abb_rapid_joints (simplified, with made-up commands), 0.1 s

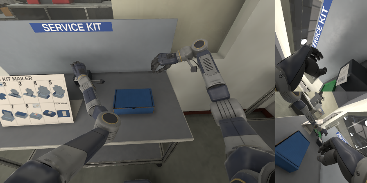R joints 26 74 -38 46 97 -88 -86, 646 -136 1105, 30 37 -88, -10 93 36, 8, tips 15 35 124, 21 58 125, 4 58 125, -12 59 121, -28 61 109. L joints -19 61 74 48 -45 16 -31, 786 373 1036, 65 60 -47, -56 -5 -83, 37, tips 15 -21 124, 21 -72 126, 4 -73 125, -13 -73 121, -28 -75 109. Torso joints 610. Base. Camera 117 -4 1474, 71 -3 -71, -5 -100 0
T_ROB_R: MoveAbsJ [25.6,73.9,-38.1,46.3,97.1,-87.8,-85.9], v10, fine, tool0;
T_ROB_R: g_MoveTo 8.2;
T_ROB_R: Set_thumb [14.6,35.1,124.3];
T_ROB_R: Set_index [20.9,58.4,125.5];
T_ROB_R: Set_middle [3.9,58.1,125.4];
T_ROB_R: Set_ring [-12.0,59.2,121.3];
T_ROB_R: Set_little [-27.8,60.6,109.5];
T_ROB_L: MoveAbsJ [-19.4,61.2,74.5,48.1,-44.8,16.0,-31.1], v10, fine, tool0;
T_ROB_L: g_MoveTo 36.7;
T_ROB_L: Set_thumb [15.3,-20.9,124.3];
T_ROB_L: Set_index [20.8,-72.2,125.6];
T_ROB_L: Set_middle [4.0,-73.0,125.5];
T_ROB_L: Set_ring [-12.7,-72.9,121.5];
T_ROB_L: Set_little [-27.5,-75.0,109.2];
Set_torso [610.4];
Set_base [0.0,0.0,0.0];

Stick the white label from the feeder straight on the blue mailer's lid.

T_ROB_R: g_MoveTo 8.1;
T_ROB_R: Set_thumb [14.6,34.8,124.3];
T_ROB_R: Set_index [20.9,58.1,125.2];
T_ROB_R: Set_middle [3.9,57.9,125.7];
T_ROB_R: Set_ring [-12.1,59.8,121.4];
T_ROB_R: Set_little [-27.8,61.3,109.5];
T_ROB_L: MoveAbsJ [-19.5,61.0,74.2,48.4,-44.8,15.7,-30.8], v20, fine, tool0;
T_ROB_L: g_MoveTo 36.9;
T_ROB_L: Set_thumb [15.2,-20.4,124.2];
T_ROB_L: Set_index [20.8,-72.6,125.6];
T_ROB_L: Set_middle [3.9,-73.4,125.5];
T_ROB_L: Set_ring [-12.8,-73.3,121.5];
T_ROB_L: Set_little [-27.4,-75.2,109.2];
